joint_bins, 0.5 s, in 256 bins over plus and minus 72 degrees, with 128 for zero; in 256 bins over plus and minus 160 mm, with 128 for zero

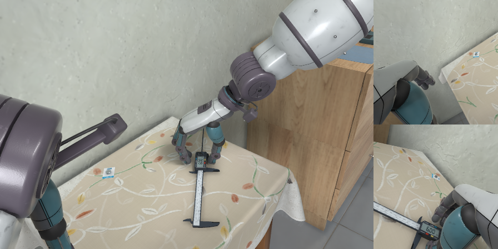R joints -22 130 28 107 80 -13 28, 764 -280 742, 3 2 -100, 84 55 4, 42, tips 21 27 153, 30 89 155, 6 91 155. L joints 85 32 -33 128 37 -115 49, 679 126 915, 0 0 -100, -100 0 0, 119, tips 21 14 152, 30 -130 154, 6 -130 154. Torso joints 280. Camera 340 172 1261, 59 -58 -56, -73 -67 -8

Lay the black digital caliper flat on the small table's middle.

128 128 128 128 128 128 128 53 128 132 128 128 119 128 128 120 128 128 128 128 128 128 128 128 255 128 128 128 128 128 128 128 128 128 128
